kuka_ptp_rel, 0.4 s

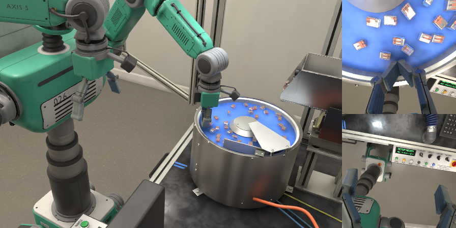R joints 170 17 29 93 -20 -86 29, 414 -233 237, 0 0 -100, 0 -100 0, 116. L joints 146 -12 12 84 4 -59 48, 544 122 20, 0 0 -100, 55 -84 0, 0. Torso joints 218. Base. Camera 859 -728 651, -38 74 -56, 88 48 4

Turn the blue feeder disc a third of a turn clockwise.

L: PTP_REL {A1 -0.43, A2 -0.14, A3 -0.03, A4 0.46, A5 0.04, A6 0.92, A7 0.01}
